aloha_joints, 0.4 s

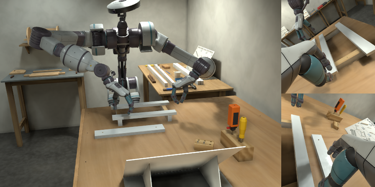R joints 130 45 -122 114 71 -32 31, 681 -78 919, -1 0 -100, 67 74 0, 89, tips 21 3 154, 30 113 155, 6 113 155. L joints 58 55 -27 105 98 -85 -58, 618 286 917, 0 -6 -100, 0 100 -6, 8, tips 21 -44 153, 29 -73 155, 6 -72 155. Torso joints 452. Base. Camera 2153 -198 1496, -94 15 -31, 16 99 -3
[1.004, 0.952, -0.464, 1.830, 1.707, -1.485, -1.010, 0.07, 0.021, -0.044, 0.153, 0.029, -0.073, 0.155, 0.006, -0.072, 0.155, 2.263, 0.790, -2.129, 1.982, 1.233, -0.558, 0.549, 0.75, 0.021, 0.003, 0.154, 0.030, 0.113, 0.155, 0.006, 0.113, 0.155, 0.452, 0.000, 0.000, 0.000]

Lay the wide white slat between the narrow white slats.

[0.946, 1.005, -0.404, 1.772, 1.786, -1.491, -1.119, 0.06, 0.021, -0.044, 0.153, 0.029, -0.073, 0.154, 0.006, -0.072, 0.154, 2.177, 0.752, -2.037, 1.976, 0.958, -0.750, 1.003, 0.76, 0.021, 0.002, 0.154, 0.030, 0.113, 0.155, 0.006, 0.113, 0.155, 0.453, 0.000, 0.000, 0.000]
